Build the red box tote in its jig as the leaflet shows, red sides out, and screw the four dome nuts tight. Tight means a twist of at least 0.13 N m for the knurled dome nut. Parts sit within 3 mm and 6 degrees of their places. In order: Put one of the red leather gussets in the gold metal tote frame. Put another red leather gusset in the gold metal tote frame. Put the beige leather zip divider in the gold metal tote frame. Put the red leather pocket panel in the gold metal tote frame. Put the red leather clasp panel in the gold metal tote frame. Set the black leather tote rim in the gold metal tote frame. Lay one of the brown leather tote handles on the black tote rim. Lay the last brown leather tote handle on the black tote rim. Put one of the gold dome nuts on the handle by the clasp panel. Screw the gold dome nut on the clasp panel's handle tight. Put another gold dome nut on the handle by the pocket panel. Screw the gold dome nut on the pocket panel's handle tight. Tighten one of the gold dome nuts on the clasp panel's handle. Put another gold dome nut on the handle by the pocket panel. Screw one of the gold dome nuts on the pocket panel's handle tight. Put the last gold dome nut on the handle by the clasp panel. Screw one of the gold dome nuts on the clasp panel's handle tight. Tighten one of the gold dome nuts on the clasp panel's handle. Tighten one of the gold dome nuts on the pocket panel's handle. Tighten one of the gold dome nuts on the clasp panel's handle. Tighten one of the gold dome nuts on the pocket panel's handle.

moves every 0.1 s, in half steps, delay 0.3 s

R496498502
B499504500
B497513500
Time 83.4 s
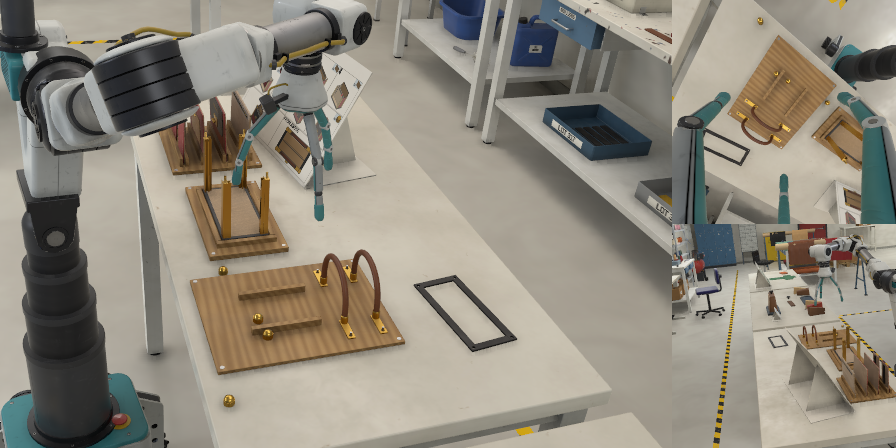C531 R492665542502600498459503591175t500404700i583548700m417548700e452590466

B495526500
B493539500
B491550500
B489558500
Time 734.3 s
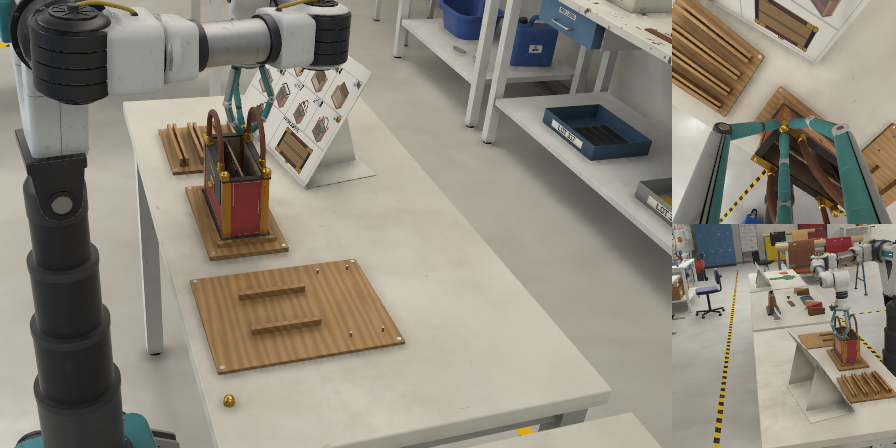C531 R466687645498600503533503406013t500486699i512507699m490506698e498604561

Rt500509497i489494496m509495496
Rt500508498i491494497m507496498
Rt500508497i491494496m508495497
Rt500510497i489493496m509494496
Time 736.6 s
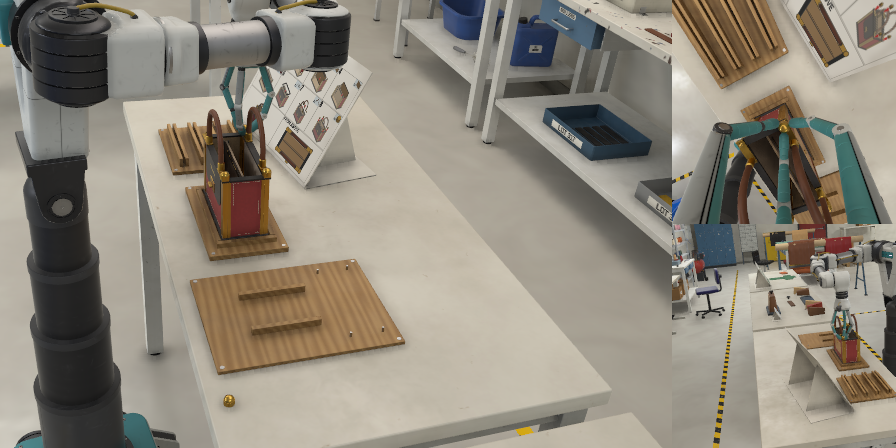C531 R465687646498600501577503436016t500485700i513508700m488507699e498605561

R498498500500636500500
R498498500500630500500t500506498i492495497m506497498
R498498500500596500500t500502499i498498499m502499499
Rt500499500i501500500m499500500
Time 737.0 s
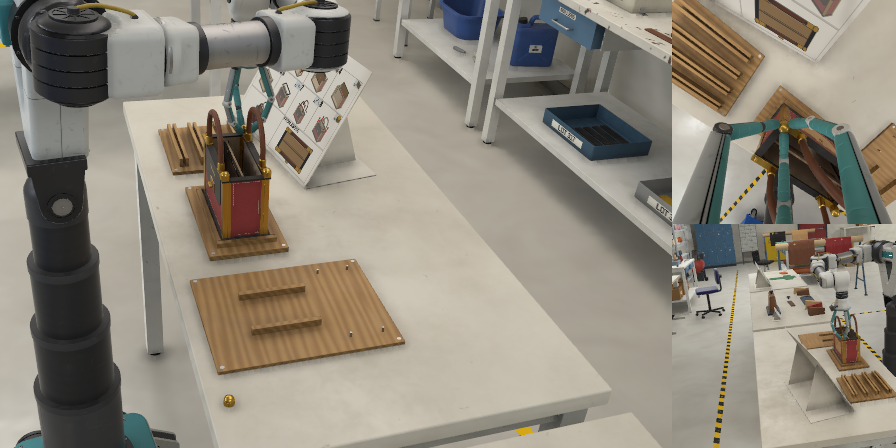C531 R466688645498600503533503406013t500486699i512507699m490506698e498605561

R498498500500522500500t500499500i501501500m499501500
R498498500500500500500t500499500i502502500m498501500
R498498500500460498500t500498500i502502500m498501500
R498498500500416498500t500496500i503502500m497502500
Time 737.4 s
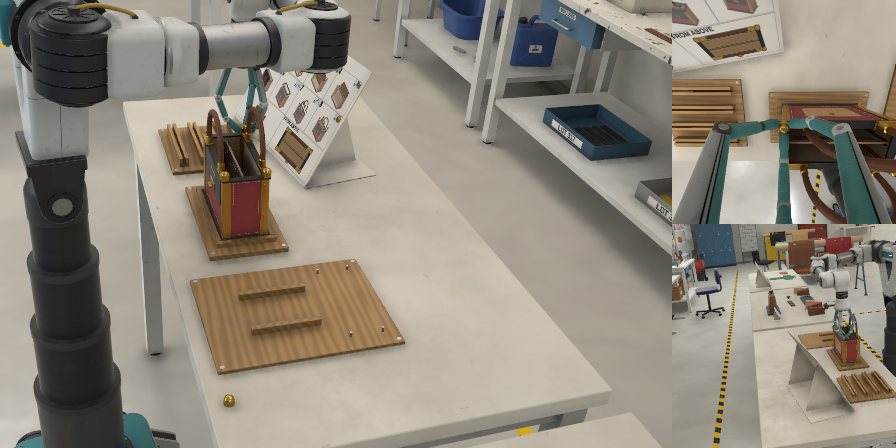C531 R466688643500600503475503403015t500485699i513507699m489506699e498606561

R498498500500382498500
R496498500500366500500i502501500m497502500
R496498500500362500500m497501500
R498498500500368500500t500503500i498499500m501499501
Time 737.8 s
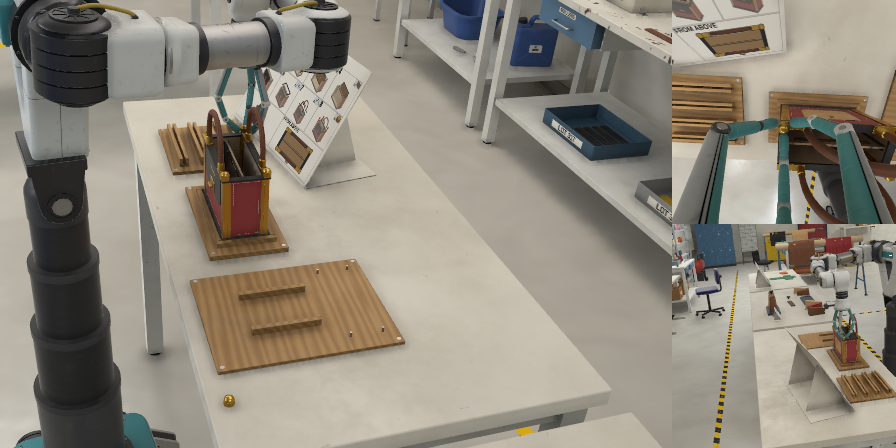C531 R467687644500600503490503401021t500482699i515509699m487508699e498605561

R498498500500404500500t500505500i496498500m503498501
R498498500500446500500
Rt500505500i496498500m504498500
R498498500500502500500t500502499i497498499m504498498
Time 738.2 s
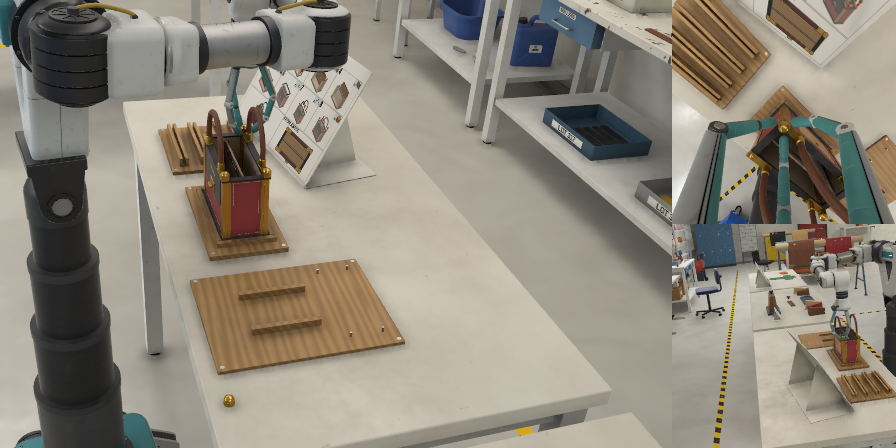C531 R465687645498600502560503420025t500481699i517510699m484509699e498605561

R496498500500542500500t500506498i492495497m509495497
R496498500500584500500t500505498i493496497m507496497
R496498500500618500500t500506498i492496497
R498498500500632500500t500507498i490496497m507495497
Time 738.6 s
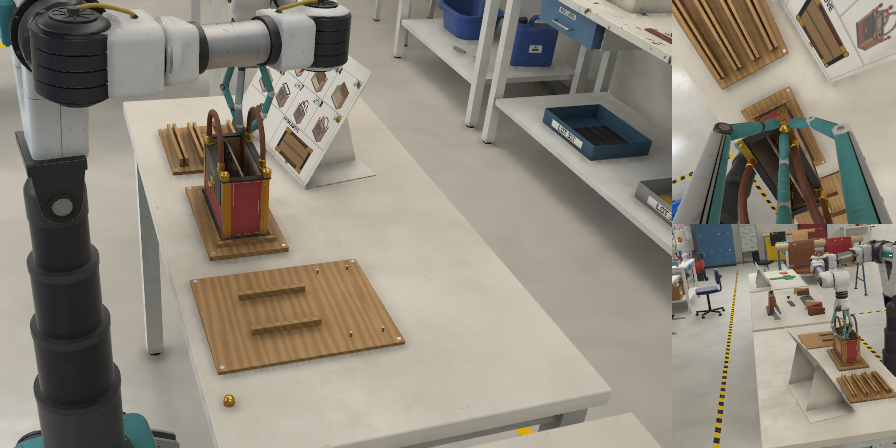C531 R465687646497600502577503436016t500486700i513508699m488507699e498605561

R498498500500636500500i489495496m508494497
R498498500500630500500t500506498i491496497m506495498
R498498500500596500500t500502499i497499499m502499499
R498498500498556500500t500499500i501500500m500501500
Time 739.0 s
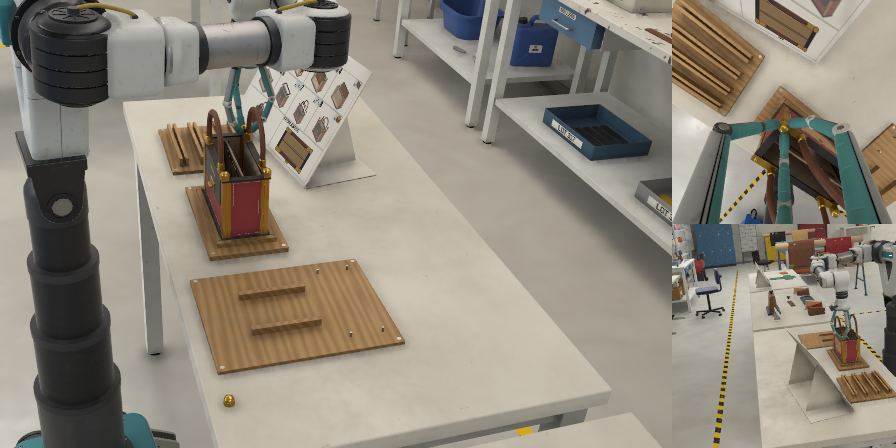C531 R466687645498600503533503406014t500487699i513507699m490506699e498605561

Rt500499500i502501500m499501500
R498498500500500500500t500498500i502502500m499501500
R498500500500460500500t500498500i503502500m498501500
R498500500500416500500t500497500m497502500
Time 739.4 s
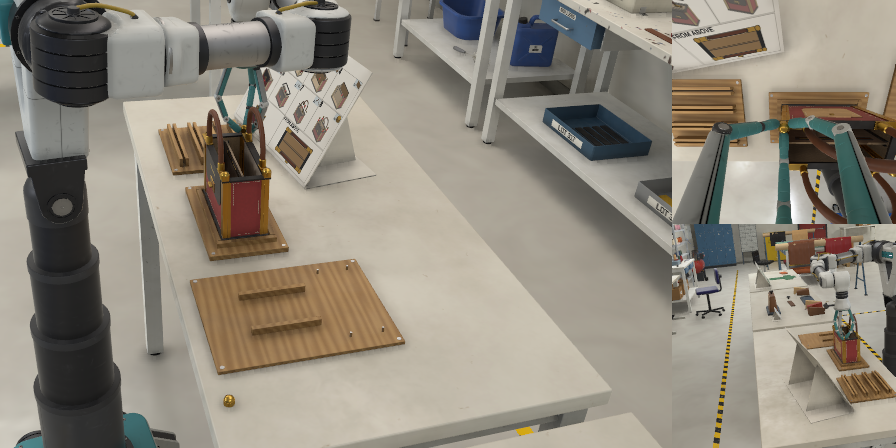C531 R467687643500600503475503403015t500486699i513507699m489507699e498605561

R498498500500382498500i502501500m496502500
R496498500500366498500t500498500i501501500m496502500
R496498500500360500500t500498500
R496498500500366500500t500502500i498500500m502499500
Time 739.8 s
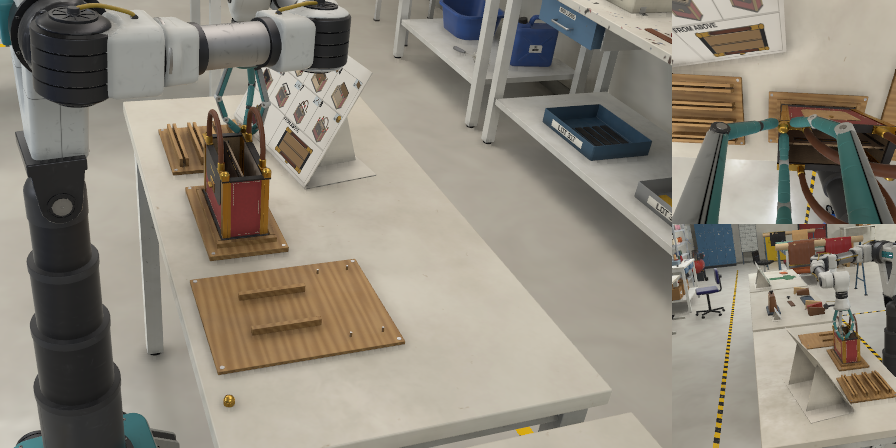C531 R467688644499600503489503401021t500483699i516509699m487508699e498605561

R498498500500404500500t500504500i496498500m503498500
hold
Rt500504500i497498500m503498500
R498498500500502500500t500500501i499500500m501500500
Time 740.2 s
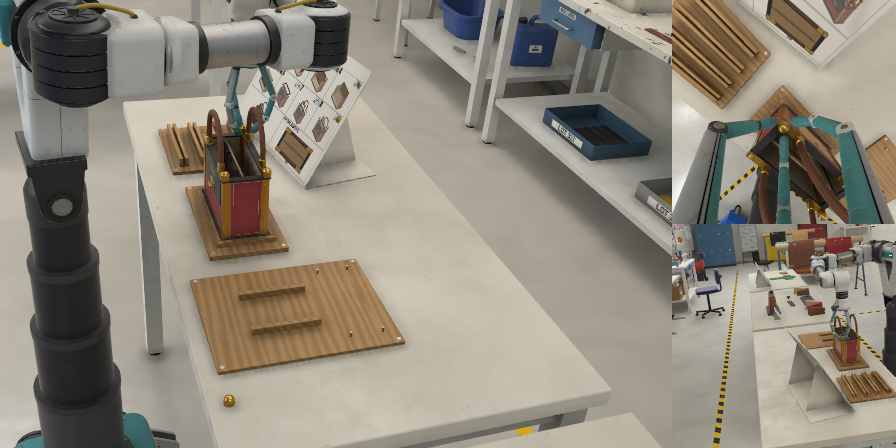C531 R465688645498600502560503420025t500481699i517509699m483510699e498605561

R498498500500542500500t500504499i494497498m506497498
R496498500500584500500t500506498i492495497m507496497
R496498500500618500500t500504498i494496498m505497498
R496498500500632500500t500506498i493496498m505496499
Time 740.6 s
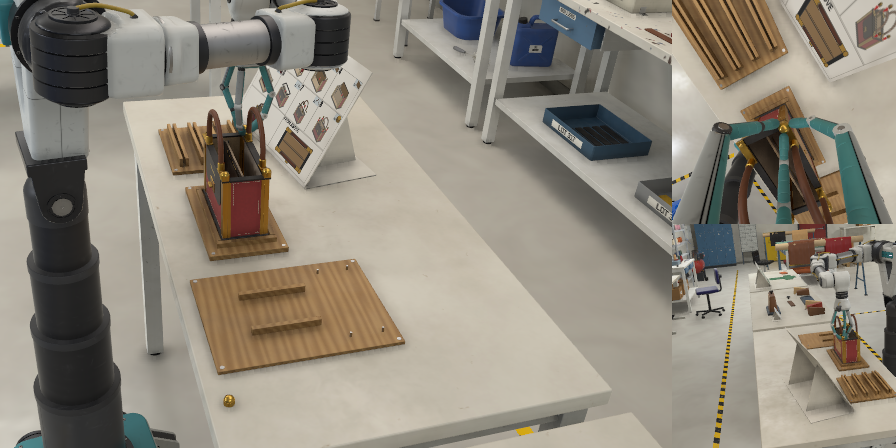C531 R465688646498600501576503436017t500485699i513508699m487507699e498605561

R498498500500636500500t500507498i491496497m506496498
R498498500500630500500t500508498i489495497m507495498
R498498500500596500500t500509497i488494496m509494497
Rt500508497i490495496m507495497
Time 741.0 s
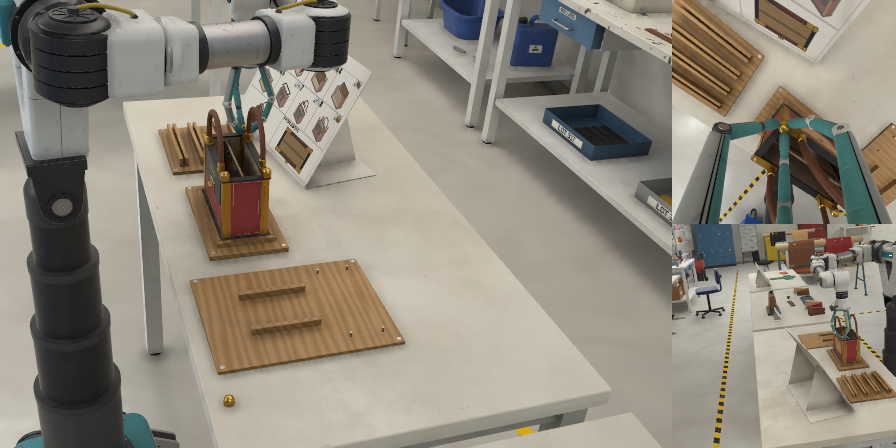C531 R466688645499600502533503406014t500486699i512506699m490506698e498605561

Ri491495497m508495497
hold
Rt500508498
hold
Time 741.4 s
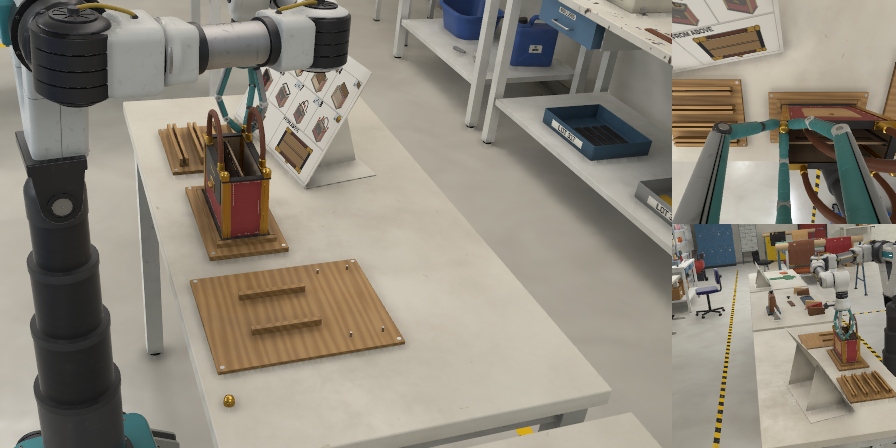C531 R467688643500600503475503403013t500486699i511507699m490506698e498605561

Rt500504499i496497498m504498498
R498498500500502500500t500500499i499500500m500500501
Rt500499500i501501500m499500500
Rt500498500i501501500m499501500
R498498500500478500500t500498500i502501500m498501499
R498498500500436500500t500497500i502501500m498502500
R498498500500396498500i503502500m497502500
